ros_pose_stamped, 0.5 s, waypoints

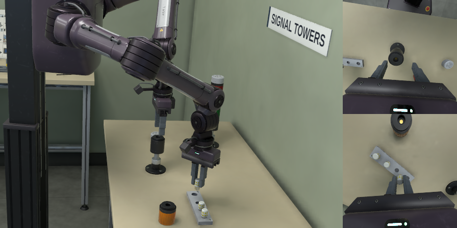R 498 -236 843, 0 1 -100, -83 55 0, 16. L 362 0 920, 0 0 -100, -23 97 0, 68. Base. Camera 382 -1548 1538, 1 94 -34, 100 2 8
right_pose: {position: {x: 0.4977, y: -0.2361, z: 0.8430}, orientation: {x: -0.473, y: 0.881, z: 0.002, w: 0.002}}
right_gripper: {position: 0.0164}
left_pose: {position: {x: 0.3615, y: -0.0004, z: 0.9200}, orientation: {x: 0.114, y: -0.994, z: -0.002, w: 0.000}}
left_gripper: {position: 0.0682}
base: {forward: 0.0000, left: 0.0000, turn_left: 0.000}

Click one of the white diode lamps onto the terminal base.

right_pose: {position: {x: 0.4361, y: -0.1473, z: 0.9130}, orientation: {x: -0.470, y: 0.883, z: 0.002, w: 0.001}}
right_gripper: {position: 0.0004}
left_pose: {position: {x: 0.3891, y: 0.1301, z: 0.9400}, orientation: {x: 0.396, y: -0.918, z: 0.001, w: 0.001}}
base: {forward: 0.0005, left: 0.0008, turn_left: -0.001}
